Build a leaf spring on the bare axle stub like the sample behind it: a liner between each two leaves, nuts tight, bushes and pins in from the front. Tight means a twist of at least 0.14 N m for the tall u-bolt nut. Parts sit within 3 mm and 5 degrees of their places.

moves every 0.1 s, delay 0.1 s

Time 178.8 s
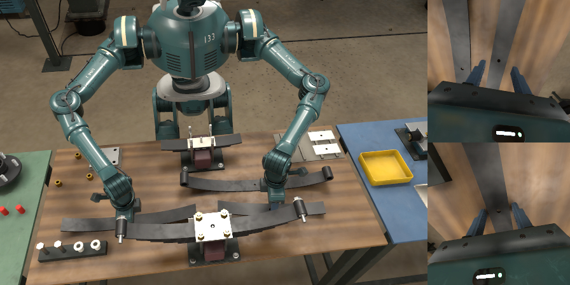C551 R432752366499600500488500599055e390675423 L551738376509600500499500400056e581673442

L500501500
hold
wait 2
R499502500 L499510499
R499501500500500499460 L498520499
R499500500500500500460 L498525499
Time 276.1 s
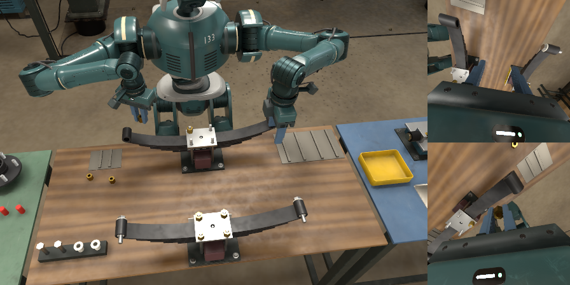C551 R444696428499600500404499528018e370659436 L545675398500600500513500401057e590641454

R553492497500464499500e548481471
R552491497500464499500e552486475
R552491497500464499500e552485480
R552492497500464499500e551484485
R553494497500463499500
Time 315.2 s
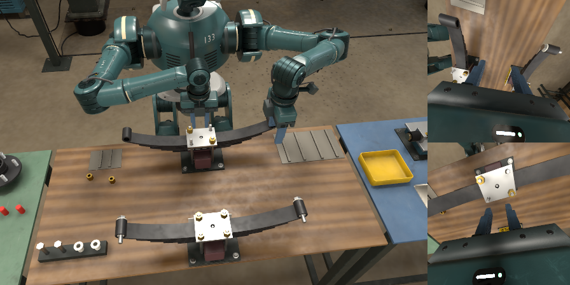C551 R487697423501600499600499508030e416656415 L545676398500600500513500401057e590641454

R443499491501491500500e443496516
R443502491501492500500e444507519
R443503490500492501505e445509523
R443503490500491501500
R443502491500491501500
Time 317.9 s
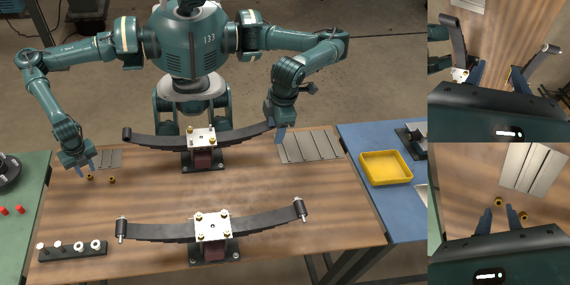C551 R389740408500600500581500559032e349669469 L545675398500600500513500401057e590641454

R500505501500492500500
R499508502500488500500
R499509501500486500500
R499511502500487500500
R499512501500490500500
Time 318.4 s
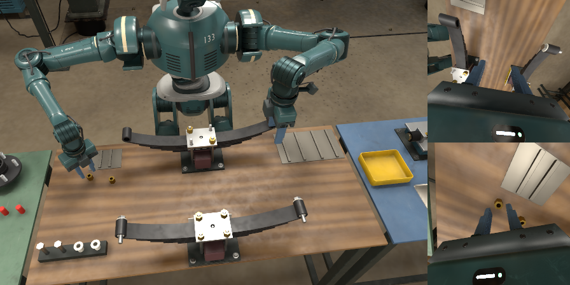C551 R389743409500600500570500571032e349670469 L545675398500600500513500401057e590641454

R499516501500494500500e500498496
R500519500e502501495
R500515499e501502496
R500511501
R500504500
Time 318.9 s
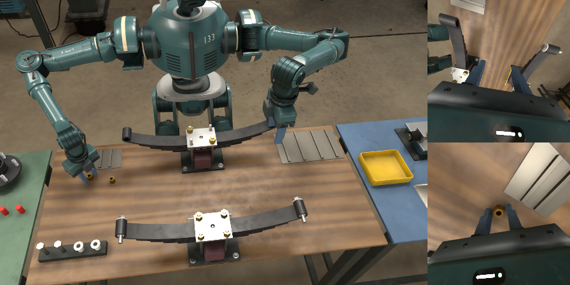C551 R389751409500600500563500578032e350671467 L545676398500600500513500401057e590641454

hold
hold
R500501500
R500499500500500500468
hold
hold
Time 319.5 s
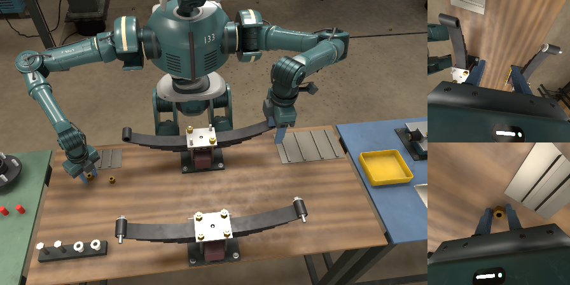C551 R388752409500600500563500578026e350671467 L545676398500600500513500401057e590641454

hold
R500497501
R500486501
R500471500
R500456500
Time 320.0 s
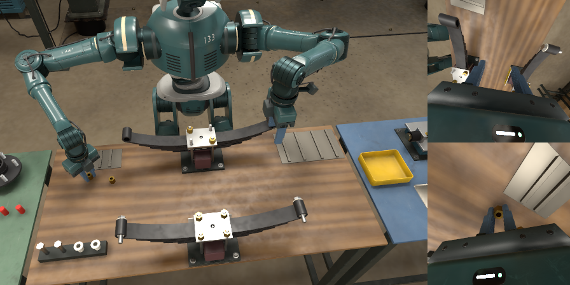C551 R389749409500600500563500578018e350670468 L545676398500600500513500401057e590641454

R501447500
R501443501
R504443501501497500500
R510444503500486500500
R518448505500473500500
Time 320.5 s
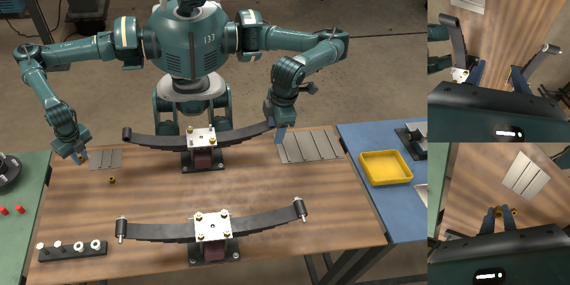C551 R389722409500600500562500578018e348666472 L545675398500600500513500401057e590641454

R529455508500462500500
R539463511501457500500
R546474513501455500500e511493472
R550484514500454500500e515491468
R553491514500454500500
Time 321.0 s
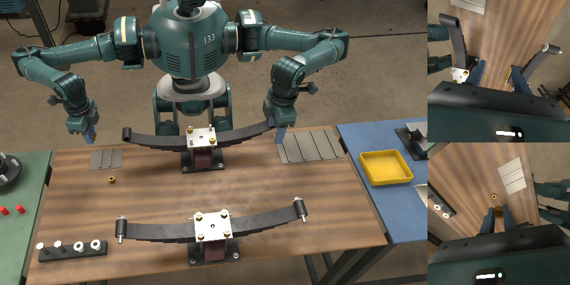C551 R406701414500600500501500600018e352663462 L545675398500600500513500401057e590641454

R554495515500455500500
R555497515501455500500
R555498515501455499500
R555497515500455499500
R554497515500455499500e541494461
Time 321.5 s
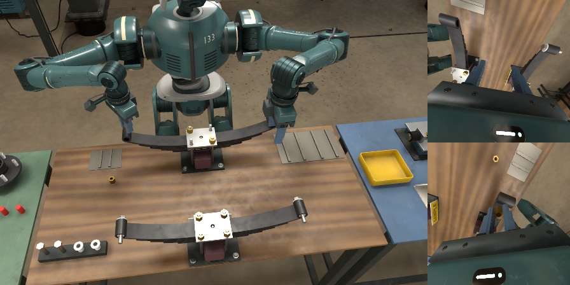C551 R434697421499600500426500568018e365661441 L545675398500600500513500401057e590641454

R554497515500455500500e546491463
R554496515500455499500e549483469
R555497515500455499500e552486472
R554497515500455499500e556491476
R554497515500455500500
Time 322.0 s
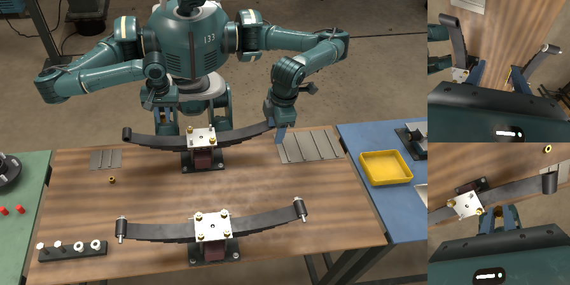C551 R463696429500600500400500491018e390655423 L545675398500600500513500401057e590641454

R554497515500455500500
R554499516501455499500e558496490
R552505515501455499500e553491496
R545519512500455499500e544501498
R535532509499457499500e536515499
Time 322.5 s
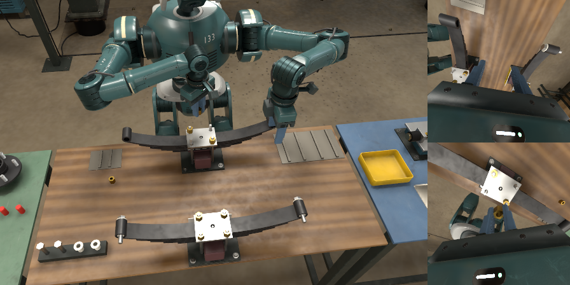C551 R491696437500600501439500421018e421652415 L545675398500600500513500401057e590641454

R520535505500466499500
R508530502500477499500
R501517500500488499500
R500506500
hold
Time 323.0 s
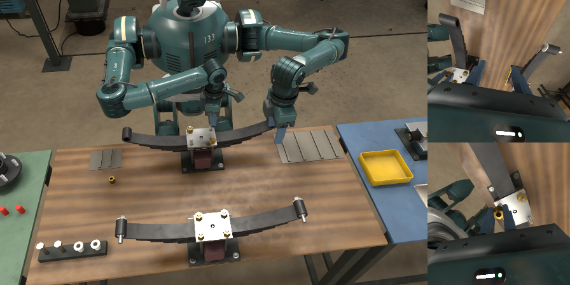C551 R501710440500600500488500401018e431660415 L545675398500600500513500401057e590641454

hold
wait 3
R495504500
R491507501
R492508501
R496506500
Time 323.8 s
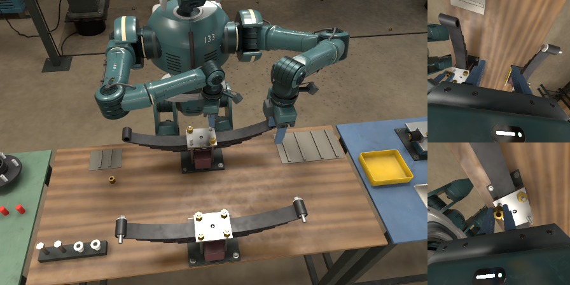C551 R499712440500600500489500401018e429661415 L545676398500600500513500401057e590641454

R499505500
R500505500
hold
hold
hold
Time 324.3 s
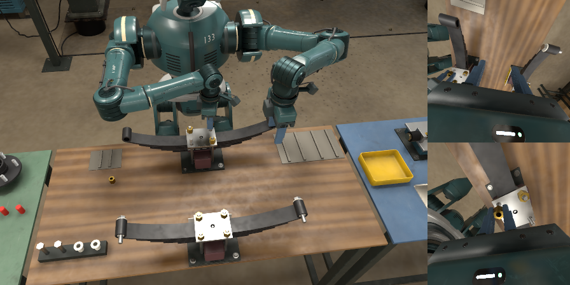C551 R498714440500600500488500401018e428662414 L545675398500600500513500401057e590641454

R500505500
R500510500
R500512500
R500510500
R500506500
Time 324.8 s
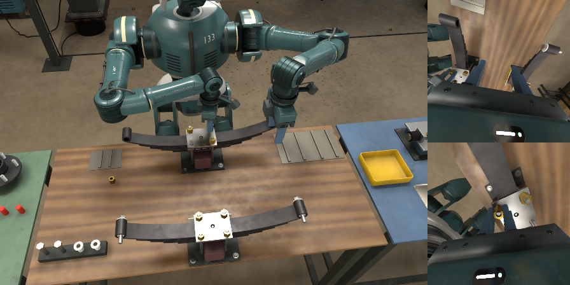C551 R498718440500600500488500401018e428664414 L545675398500600500513500401057e590641454

hold
hold
R500501500500523501500
R500501500500547501500
R500501500500558500500
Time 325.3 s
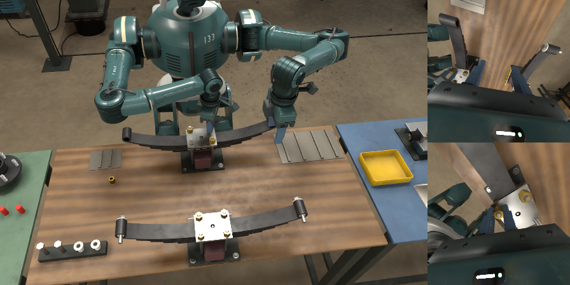C551 R498719440500600500468500405018e428665414 L545675398500600500513500401057e590641454

R500501499500559500500
R500501499500559500500
R500501499500559500500
R500501500500559500500
R500501500500559500500
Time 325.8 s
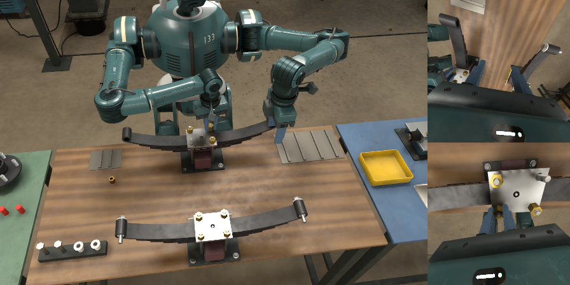C551 R498719440500600500402500482018e428664414 L545675398500600500513500401057e590641454

R500501500501559500500
R500501500501559500500
R500501500500559500500
R500501500500559500500
R500501500501559500500
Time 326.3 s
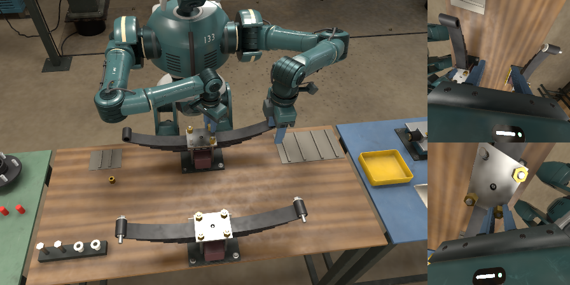C551 R498719440500600499436501577018e428664414 L545675398500600500513500401057e590641454

R500501500500559500500
R500501500500559500500
R500501500500558500500
R500501500500559500500
R500501500500559500500
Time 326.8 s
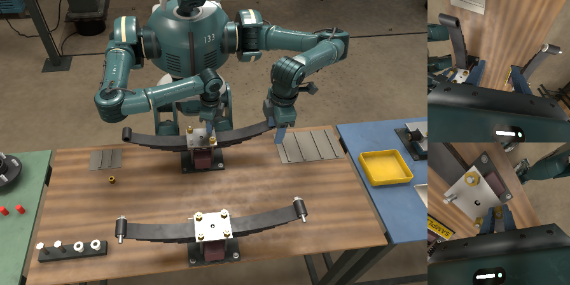C551 R498719440500600499536500593018e428664414 L545675398500600500513500401057e590641454

R500501500500559500500
R500501500500559500500
R500501500500559500500
R500501500500559500500
R500501500500559500500e500497500
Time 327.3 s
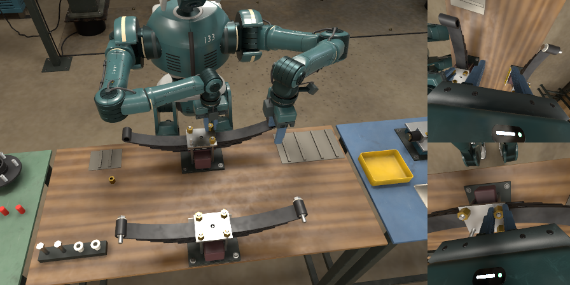C551 R498719440500600500599500514018e428664414 L545675398500600500513500401057e590641454

R500501500500559500500
R500501500500558500500
R500501500500554500500
R500501500500535500500
R500501500500514500514
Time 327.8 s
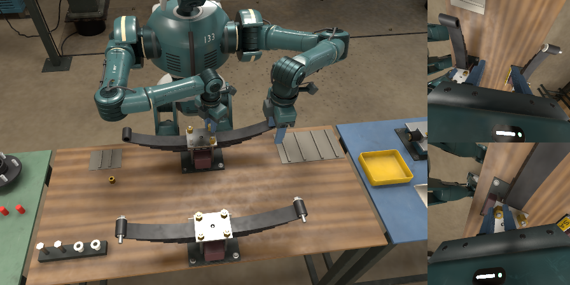C551 R498719440500600500565500424018e428663414 L545676398500600500513500401057e590641454

R500501500500503500512
hold
hold
hold
hold
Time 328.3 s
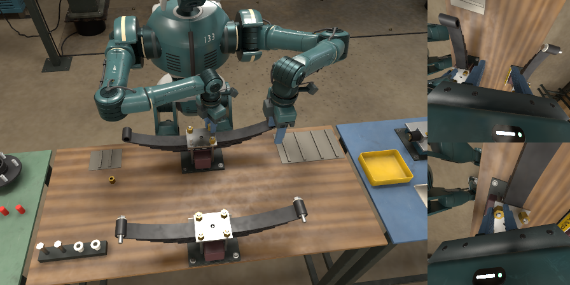C551 R498719440500600500560500420025e428662414 L545676398500600500513500401057e590641454

hold
hold
R500500500500495500500
R500499500500475500500
R500498500500454500500
R500498500500443500500
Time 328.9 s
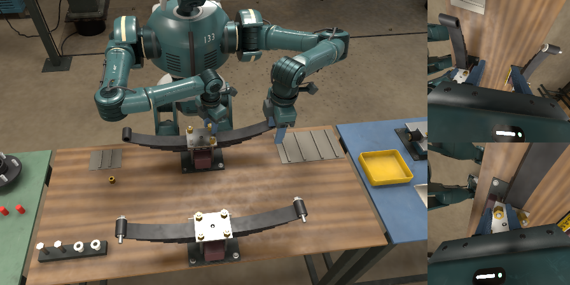C551 R498719440500600500571500430030e428663414 L545675398500600500513500401057e590641454

R500499500500440500500
R500500499500439500500
R500500499500440500500
R500500500500440500500
R500500500500440500500
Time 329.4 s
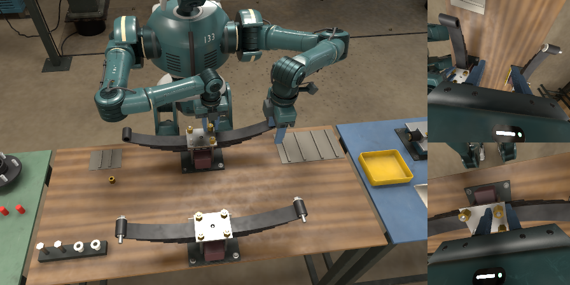C551 R498719440500600500596500529030e428663414 L545675398500600500513500401057e590641454

R500500500500440500500
R500500500500440500500
R500500500500440500500
R500500500500440499500
R500500500501440499500
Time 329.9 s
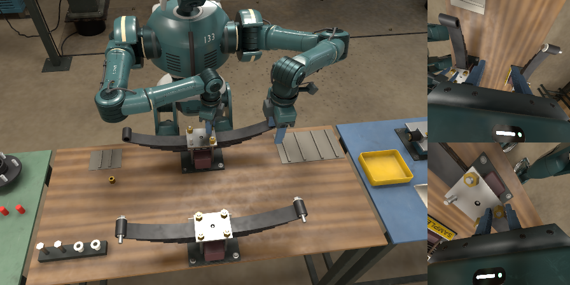C551 R498719440500600500519501598030e428664414 L545675398500600500513500401057e590641454

R500500500500440500500
R500500500500440500500
R500500500500439500500
R500500500500440500500
R500500500500440500500
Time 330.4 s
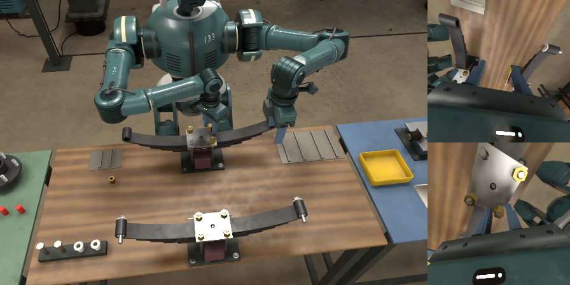C551 R498719440500600500422500562030e428665414 L545675398500600500513500401057e590641454

R500500500500440500500
R500500500500440500500
R500500500500440500500
R500500500500439500500
R500500500500440500500
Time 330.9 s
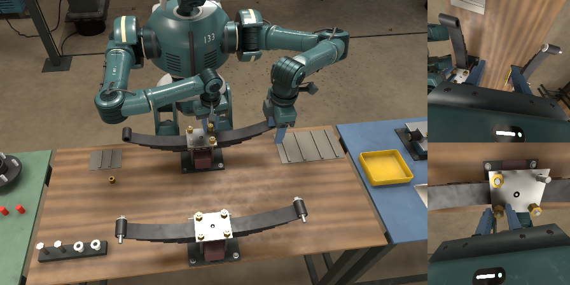C551 R498719440500600500409500459030e428665414 L545675398500600500513500401057e590641454

R500500500500444500470
R500500500500464500500
R500500500500486500500
hold
hold
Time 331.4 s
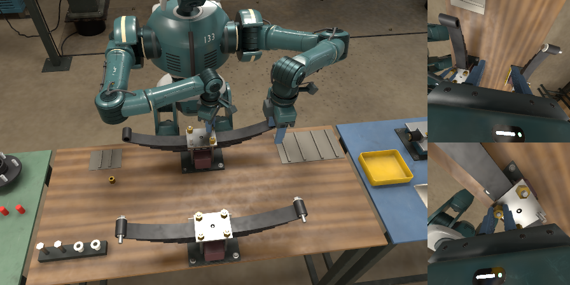C551 R498719440500600500462500408018e428665414 L545675398500600500513500401057e590641454

hold
R500500500500524500500
R500500500500549500500
R500500500500560500500
R500500500500560500500
R500500500500560500500
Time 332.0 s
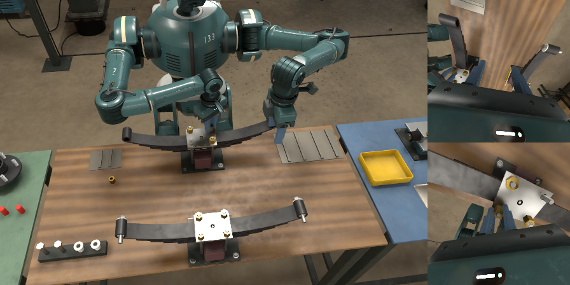C551 R498719440500600500419500442018e428665414 L545675398500600500513500401057e590641454

R500500500500560500500
R500500500500560500500e499495500
R500500500500560500500
R500500500500560500500
R500500500500560500500
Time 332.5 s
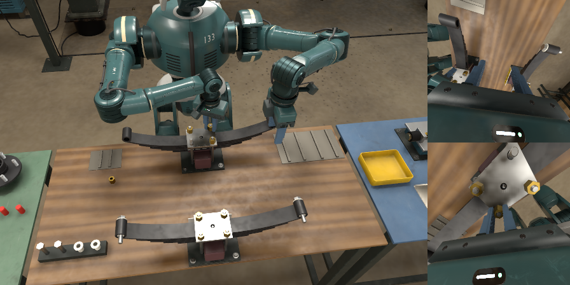C551 R498719440500600500411500545018e428664414 L545676398500600500513500401057e590641454

R500500500500560500500
R500500500500560500500
R500500500500561500500
R500500500500561500500
R500500500500560500500
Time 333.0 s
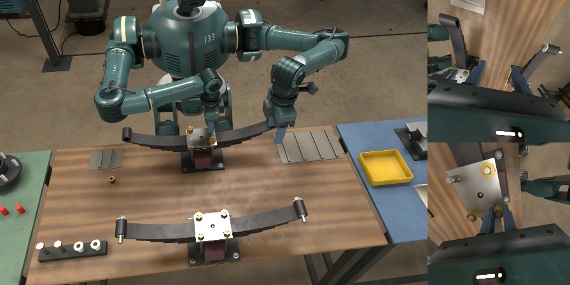C551 R498719440500600500498501600018e428664414 L545675398500600500513500401057e590641454

R500500500501560500500
R500500500501560500500
R500500500500560500500
R500500500500560500500
R500500500500560500500
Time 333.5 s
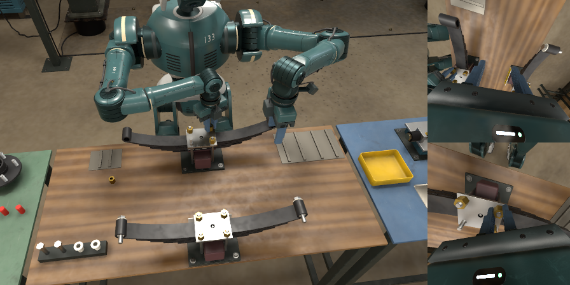C551 R498719440500600500588500548018e428663414 L545675398500600500513500401057e590641454

R500500500500561500500
R500500500501561500500
R500500500501560500500
R500500500500556500500
R500500500500536500500
